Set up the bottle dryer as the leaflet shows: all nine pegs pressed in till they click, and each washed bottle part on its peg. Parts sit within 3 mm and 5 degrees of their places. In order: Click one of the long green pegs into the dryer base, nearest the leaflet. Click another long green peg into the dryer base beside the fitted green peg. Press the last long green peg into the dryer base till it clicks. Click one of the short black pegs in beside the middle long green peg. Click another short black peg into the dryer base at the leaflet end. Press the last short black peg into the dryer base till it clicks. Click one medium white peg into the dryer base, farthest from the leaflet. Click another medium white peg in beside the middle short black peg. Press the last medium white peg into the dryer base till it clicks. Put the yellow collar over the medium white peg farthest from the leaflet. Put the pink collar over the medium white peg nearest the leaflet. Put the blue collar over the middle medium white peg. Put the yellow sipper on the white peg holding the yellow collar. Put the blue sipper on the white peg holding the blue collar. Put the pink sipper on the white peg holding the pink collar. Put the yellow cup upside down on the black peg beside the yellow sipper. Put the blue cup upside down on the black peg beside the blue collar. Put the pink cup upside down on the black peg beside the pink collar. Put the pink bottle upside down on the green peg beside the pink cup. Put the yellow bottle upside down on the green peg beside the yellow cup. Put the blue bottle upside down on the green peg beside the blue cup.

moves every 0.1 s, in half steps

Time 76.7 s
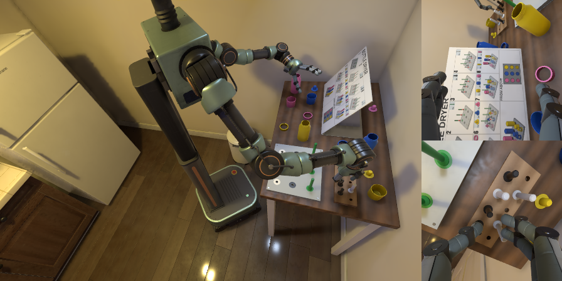C551 R597726352510599508596488527025t500478645i512521646m488521647e512651338 L590698479548542423455587520126t500575645i512426647m488426647e488647502

R496524503t500501500i500499500m500499500
R499532502t500503499i500498500m500498500
R499540502500500500500t500499501i500499501m500500501
R497538501
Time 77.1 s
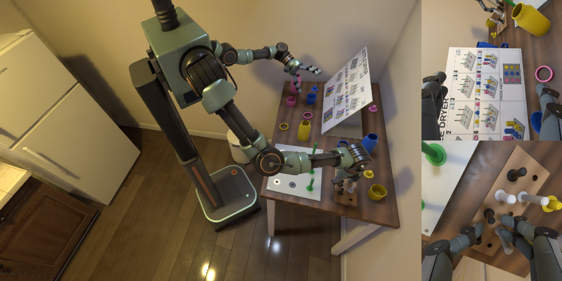C551 R597734352510599509596488527022t500481645i512520646m488519647e513653343 L590698479548542423455587520126t500575645i512426647m488426647e488647502

R497528501m500501500
R496518500t500499500
R497512501
R497504501
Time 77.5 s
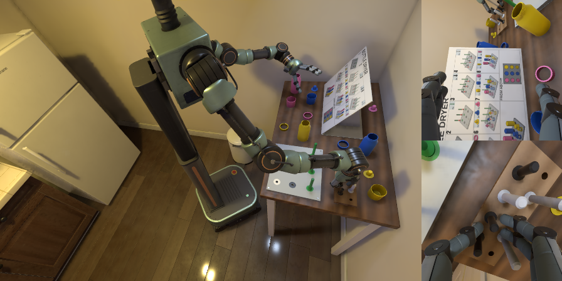C551 R597739352510599509596488527024t500479646i512520647m488520647e515654345 L590698479548542423455587520126t500575645i512426647m488426647e488647502

hold
hold
Rt500503499i500498499m500498499
R496498498t500506498i500495499m500496499
Rt500505500i500495500m500496500
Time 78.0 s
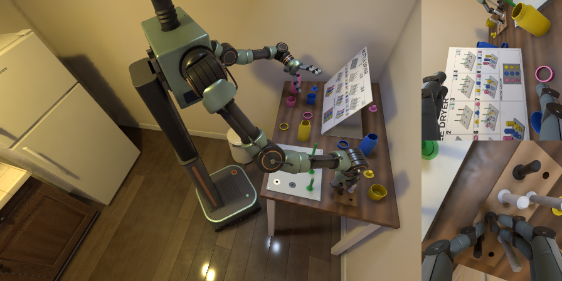C551 R597740352510599508596488527018t500483644i512517646m488518646e515654345 L590698479548542423455587520126t500575645i512426647m488426647e488647502

Rm500497501
Rt500503501i500496501m500497501
Rt500504500i500495500m500496500
Rt500505500i500495500m500495500
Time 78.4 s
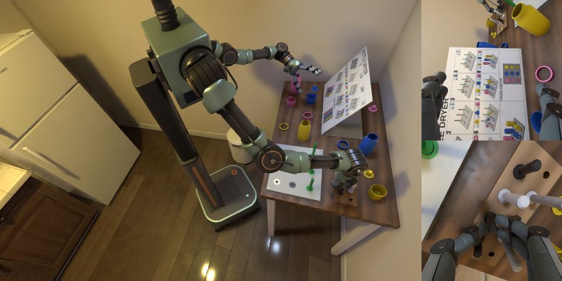C551 R597740352510599508596488527009t500487645i512512647m488514647e515654345 L590698479548542423455587520126t500575645i512426647m488426647e488647502

Rt500505500i500494500m500495500
Rt500499500i500499500m500495500
Rt500499500m500495500
Rm500495500
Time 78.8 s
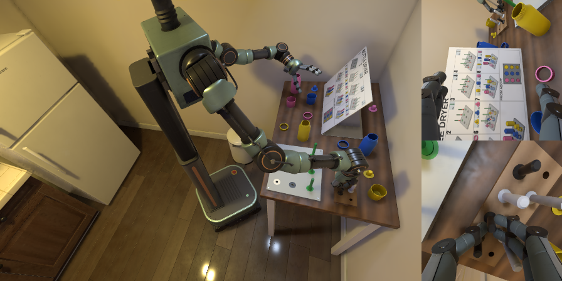C551 R597740352510599508596488527006t500487646i512512647m488508647e515654345 L590698479548542423455587520126t500575645i512426647m488426647e488647502

Rt500502500i500497499m500499500
Rt500510496i500491497m500495497
Rt500516493i500486495m500491495
Rt500511495i500489496m500494497
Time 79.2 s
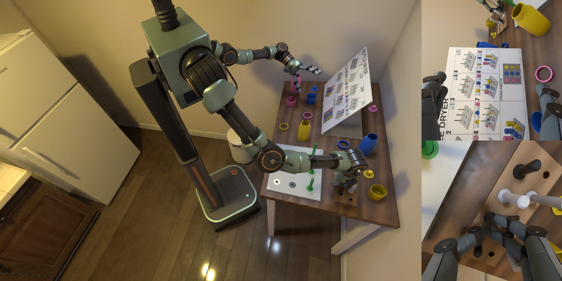C551 R597740352510599508596488527000t500491644i512511647m488502644e515654345 L590698479548542423455587520126t500575645i512426647m488426647e488647502

R496492503t500510495i500487494m500496498
R496480503i500485494m500497499
R497468501
R497458501t500510496m500497499
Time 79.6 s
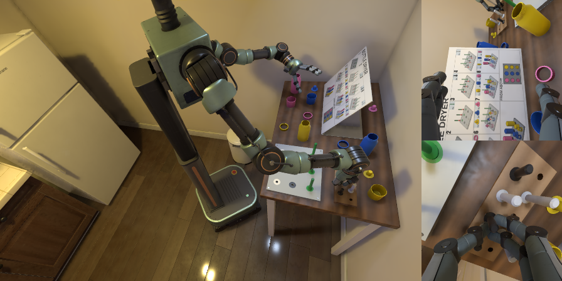C551 R597735352510599508596488527000t500491644i512511647m488501643e514654344 L590698479548542423455587520126t500575645i512426647m488426647e488647502

R496448503t500511495
R496436503i500484493m500497498
R488432506t500512494m500496498
R477436516
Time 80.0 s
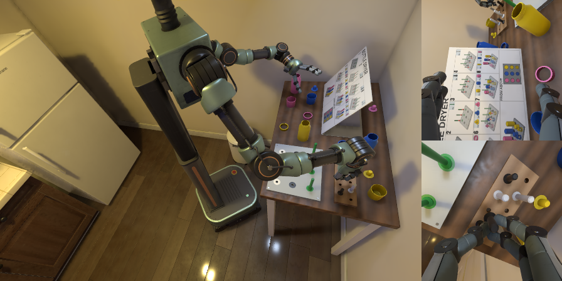C551 R596724353510599508596488527000t500491644i512511647m488500643e511651337 L590698479548542423455587520126t500575645i512426647m488426647e488647502

R465444523t500514493i500482492m500495498
R456454527t500516492i500480491m500493497
R449456531t500517491i500479490m500493496
R449456531m500493496
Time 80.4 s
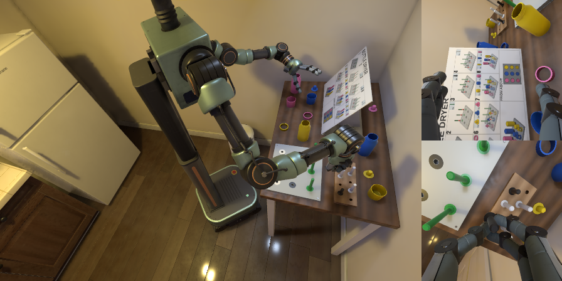C551 R586712359510599508596488527000t500492644i512511647m488499643e505647328 L590698479548542423455587520126t500575645i512426647m488426647e489647502

R446460534
R445472536
R442482537
R440492537
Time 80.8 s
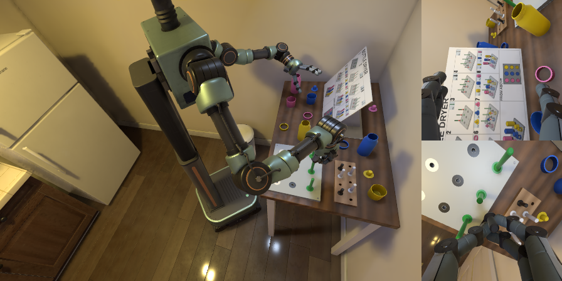C551 R574707367510599508596488527000t500492644i512511647m488498643e499643321 L590698479548542423455587520126t500575645i512426647m488426647e489647502

R440498537
R440498537
R441504534
R441518529
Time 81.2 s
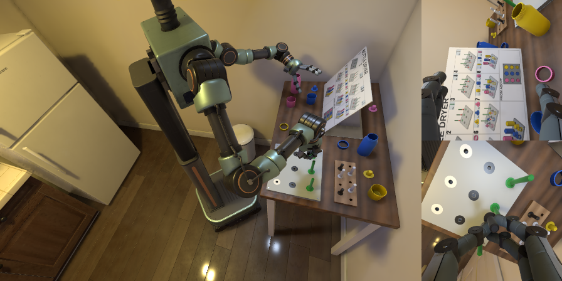C551 R562708374510599508596488527000t500492644i512511647m488498643e492645321 L590698479548542423455587520126t500575645i512426647m488426647e489647502

R445534522
R456546517
R468558511
R483564507
